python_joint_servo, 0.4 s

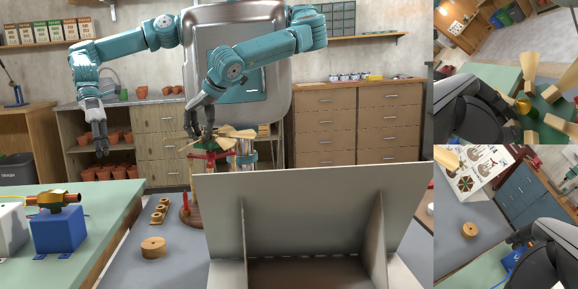R joints 41 77 -53 105 72 -42 7, 458 -379 243, 0 1 -100, 93 37 0, 96, tips 15 -12 123, 22 106 124, 4 106 125. L joints 83 -1 -98 62 120 -59 -67, 421 -107 247, 0 0 -100, 46 89 0, 8, tips 15 -34 124, 21 -56 125, 4 -58 126. Torso joints 418. Base. Camera 1400 2 469, -97 -7 -25, -5 100 -8
right.servo_j([0.714, 1.338, -0.922, 1.840, 1.253, -0.737, 0.121])
right.gripper.move(0.096)
right.move_thumb(0.015, -0.012, 0.123)
right.move_index(0.022, 0.106, 0.124)
right.move_middle(0.004, 0.106, 0.125)
left.servo_j([1.454, -0.009, -1.718, 1.078, 2.086, -1.035, -1.168])
left.gripper.move(0.008)
left.move_thumb(0.015, -0.034, 0.124)
left.move_index(0.021, -0.056, 0.125)
left.move_middle(0.004, -0.058, 0.126)
torso.move(0.418)
base.move(0.000, 0.000, 0.000)

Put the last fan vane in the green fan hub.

right.move_index(0.021, 0.106, 0.125)
left.servo_j([1.452, -0.010, -1.718, 1.076, 2.085, -1.034, -1.170])
left.gripper.move(0.012)
left.move_thumb(0.015, -0.031, 0.124)
left.move_index(0.022, -0.059, 0.125)
left.move_middle(0.004, -0.060, 0.126)
